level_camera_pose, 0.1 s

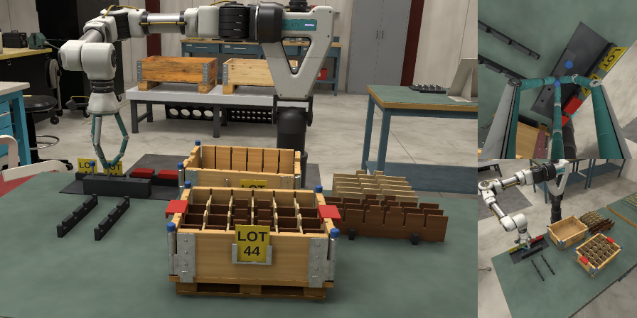R -359 413 1203, 0 100 0, 13 0 99, 10, tips 0 -11 198, 9 6 198, -10 6 199. Base. Camera 507, 1 31 95, 100 -2 0
R410603551500600500513500599010t500500500i500500500m500500500 B500500500

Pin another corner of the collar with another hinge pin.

R410601550500600500513501599000t500514495i483490492m519489492
